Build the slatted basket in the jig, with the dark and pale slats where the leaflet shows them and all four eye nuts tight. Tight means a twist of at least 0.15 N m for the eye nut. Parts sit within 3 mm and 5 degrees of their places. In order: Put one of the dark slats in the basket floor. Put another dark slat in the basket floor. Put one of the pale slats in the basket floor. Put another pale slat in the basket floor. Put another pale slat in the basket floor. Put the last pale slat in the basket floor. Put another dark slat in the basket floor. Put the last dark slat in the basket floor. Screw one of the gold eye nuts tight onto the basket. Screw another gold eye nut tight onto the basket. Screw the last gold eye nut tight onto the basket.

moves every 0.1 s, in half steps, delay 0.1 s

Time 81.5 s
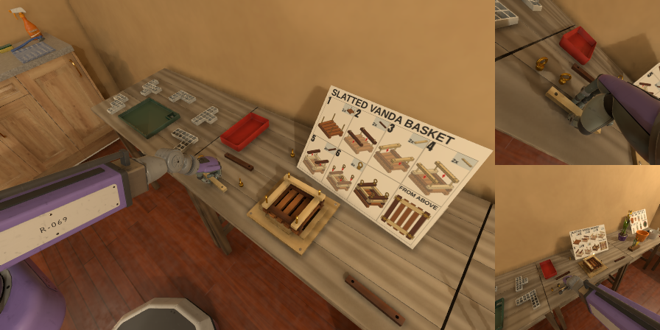C547 R443672398500600500570500571016t515533621i523565623m507564622r492530570l483531562e414612357

Rl501501503
hold
Rt499501500r499500500
Rl500500502
R501494498
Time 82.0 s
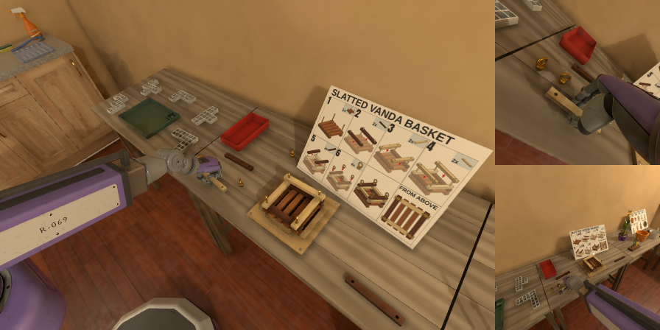C547 R443672398500600500570500571016t515533621i523565623m507564622r492530572l483531564e414612357

R501484498t500502500i500499500
R500472497
R500458497m500498500
R500454497i500499500
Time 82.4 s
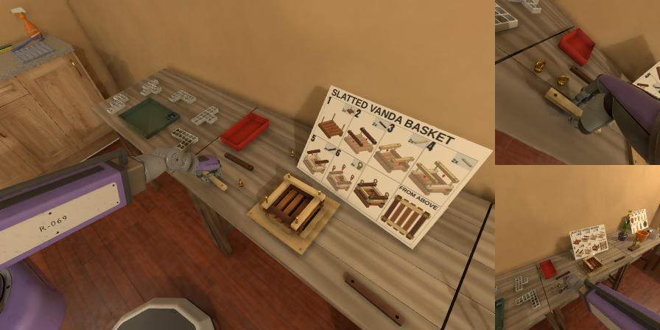C547 R443668398500600500570500571016t515533622i523564623m507564623r491530573l482531565e414607356

R501460498t501503499i500498500
R501472498
Rm500498499
Rm500497499
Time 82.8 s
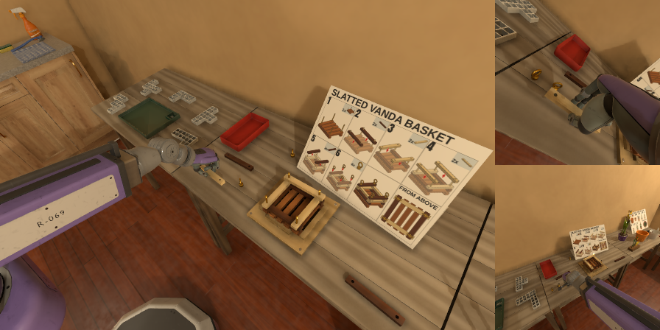C547 R443661398500600500570500571016t515533622i524564623m507564623r491530573l482531565e413603356

hold
hold
R521486488
R545472476
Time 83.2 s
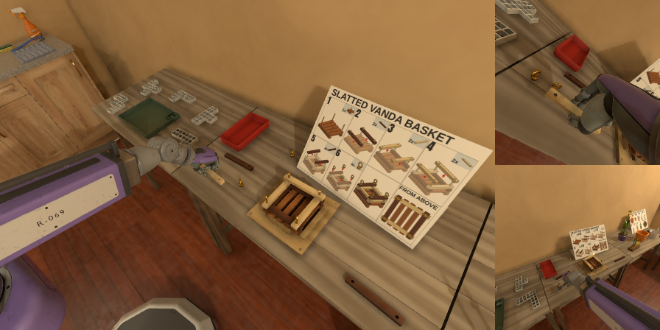C547 R444660398500600500570500571015t515533622i524564623m507563623r491530573l482531565e415602355

R565462465
R578456460500498500500
R586452456
R586452456
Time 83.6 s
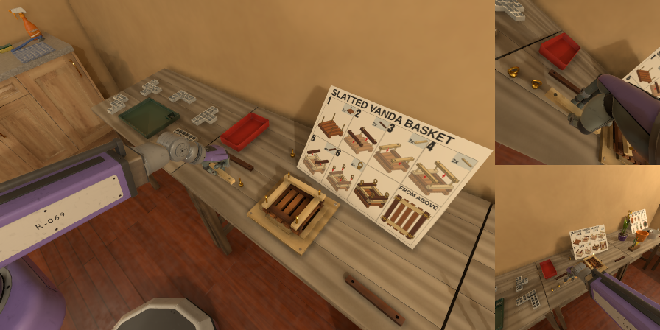C547 R456653392500600500570500572015t515533622i524564623m507563623r491530573l482531565e424597351

R585456450500498500500
R583464444
R581472435
R577482427
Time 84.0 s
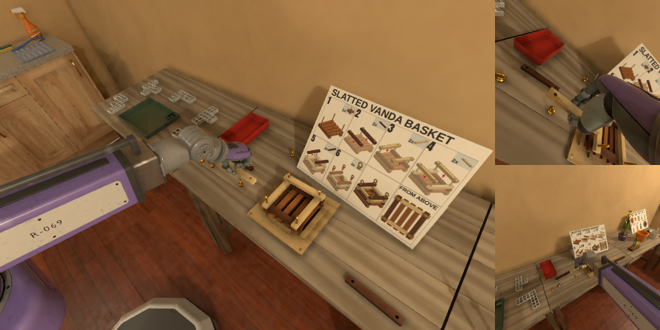C547 R476644380499600500569501573015t515533622i524564623m507563623r491530573l482531565e443589340

R570496420500498500500
R566506415
R563508412498498499500
R557504421
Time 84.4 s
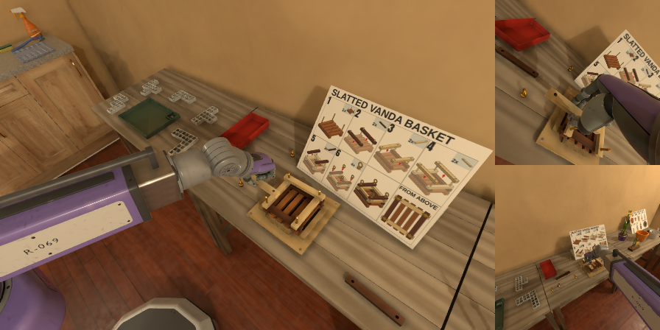C547 R490643365499600500568501573015t515533622i524564623m507563623r491530573l482531565e453589330

R547502435
R534502456500500500500
R520500475
R511500488
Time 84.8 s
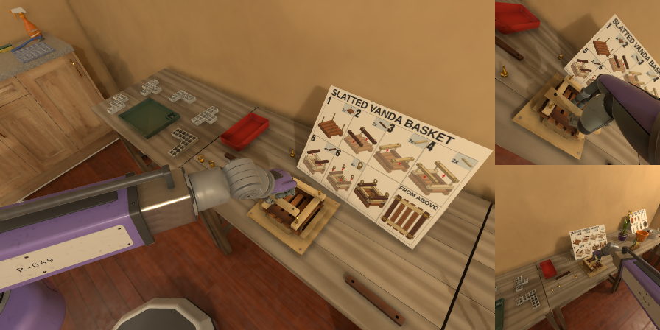C547 R500644352499600500567501574015t515533622i524564623m507563623r491530573l482531565e462590319

hold
hold
hold
R498498499
hold
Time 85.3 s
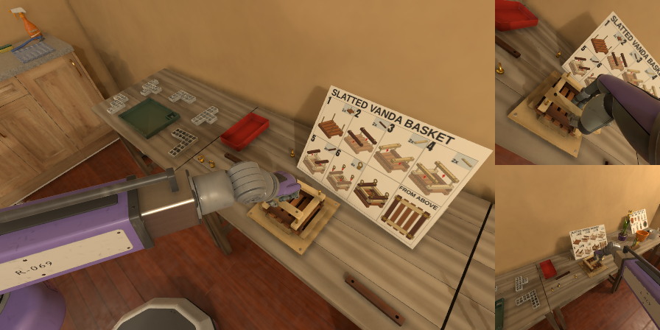C547 R502644350499600500567501574015t515533622i524564623m507563623r491530573l482531565e464590318

R498498499
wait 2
R500508503500498500500
R502516504500496500500
R502516501
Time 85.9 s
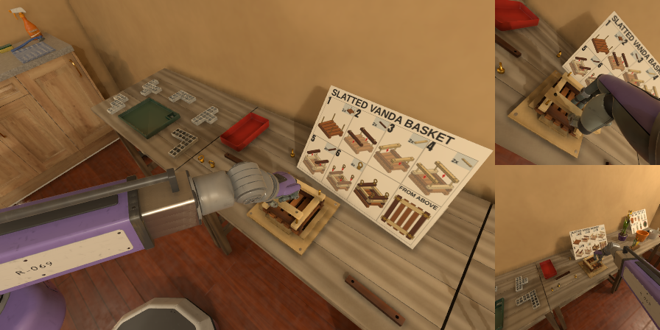C547 R502646350499600500566501575015t515533622i524564623m507563623r491530573l482531565e464591318

R500512500
R500510500
R500510500
hold
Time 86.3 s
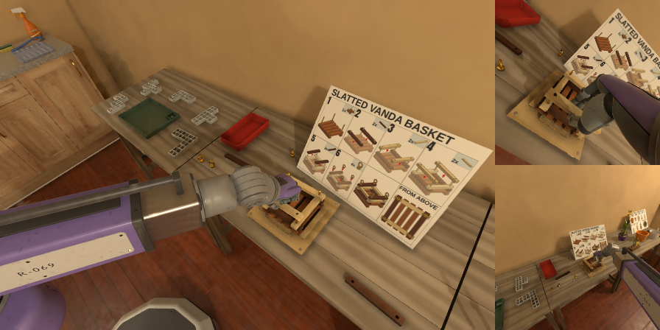C547 R502648351499600500566501575015t515533622i524563623m507563623r491530573l482531565e464593318

hold
hold
R500518497503500500500t500502500m500499500r500500499
R500534497506500502500t500499500i500499500m500499500r500500501l500500501
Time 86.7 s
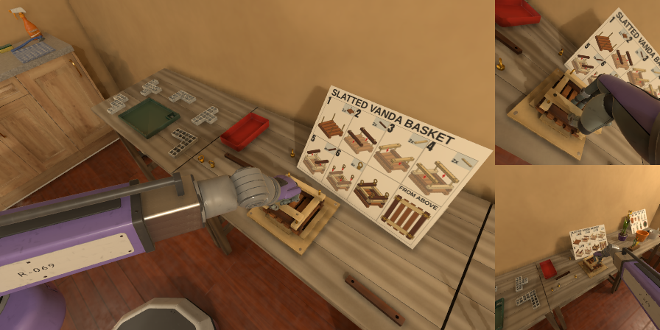C547 R502649351499600500566501575015t515533622i524563623m507563623r491530573l482531565e464594318

R500534497506500502500i500501500m500501500r500500499l500500499
R498524499r500500499l500500499
R498510499t500499500i500502500m500502500r500500499l501500500
R498502499i500502500m500502500l500500501
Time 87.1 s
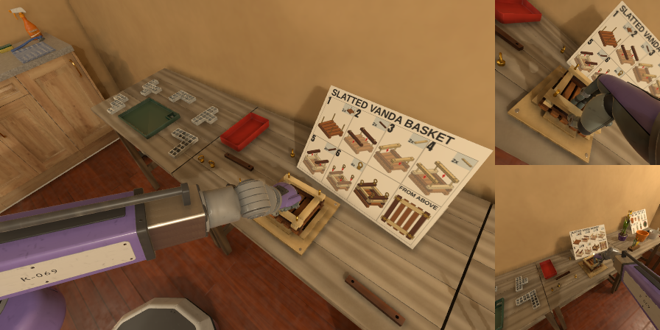C547 R502656350498600503566499575018t515531622i524564623m507564623r491530573l482531564e465600317

Rt500495500i500506500m500505500
Rt500494500i500508500m500506500r500501503l500501502
Ri500505500l501501502
Rt500497500r500501503l501501502
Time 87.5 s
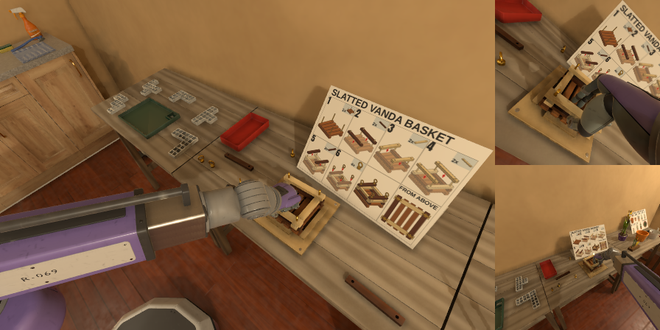C547 R502656350498600503566499575029t515526622i524571623m507569623r491530574l482531566e465600317

Rt500501500i500498500m500499500r500501503l500501502
Rt500497500i500501500m500502500l500501502
Rl500501504
Rl500500503
hold
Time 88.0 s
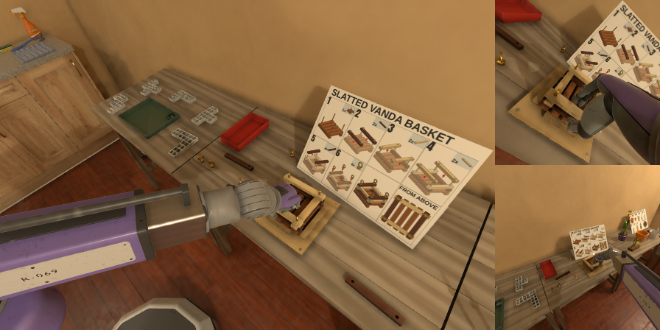C547 R502656350498600503566499575034t515523622i524572623m506572623r492532578l482532570e465600317

hold
Rt500502500i500498500m499499500
hold
R500496500m500499500
hold
R501496498
R498488499
R498478499
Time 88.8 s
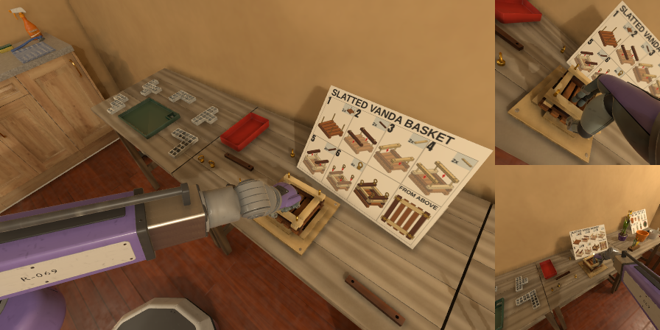C547 R502655350498600503566499575032t515524622i524571623m507571623r492532578l482532570e465599317

R508472489
R525470472
R543468450500502500500
R558468436498504499500
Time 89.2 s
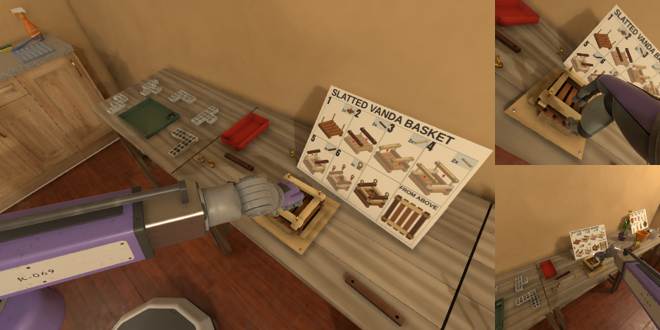C547 R505650348498600503566499575032t515524622i524571623m507571623r492532578l482532570e467595315

R567472428498504499500
R569480424498504499500
R571486423498504499500
R571494423498504499500
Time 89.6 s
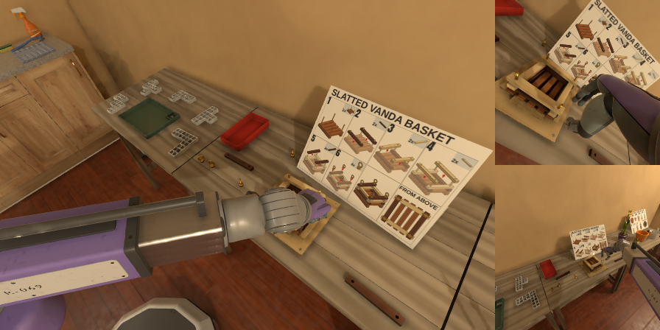C547 R518645333499600502568499573032t515524622i524571623m507571623r492532578l482532570e479591304

R570500420498504499500
R571506418497504498500
R570516420497504498500
R568528426
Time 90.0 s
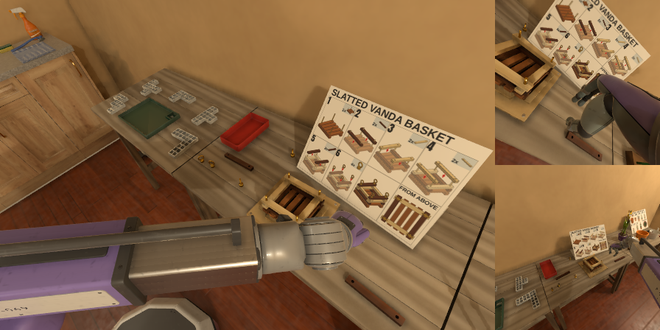C547 R536645314499600501570499571032t515524622i524571623m507571623r492532578l482532570e496592287

R565538431498504499500
R560544435
R547542445498504496500
R534534460
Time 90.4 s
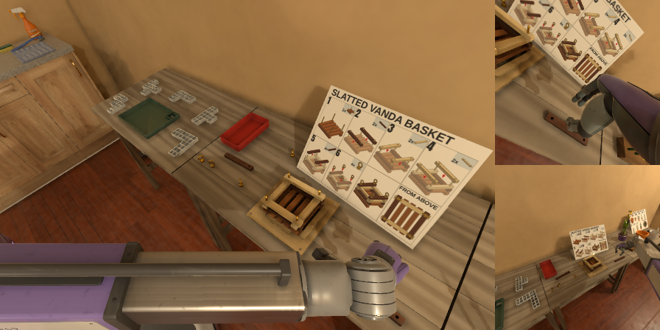C547 R548653301499600501571500570032t515524622i524571623m507571623r492532578l482532570e507598278

R518522476
R508510489
R504502495
hold
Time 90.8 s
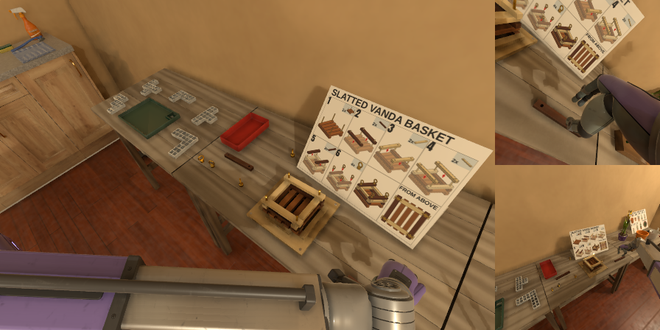C547 R553658295501600500572499569032t515524622i524571623m507571623r492532578l482532570e511603273

hold
R497498500
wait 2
R498498503
hold
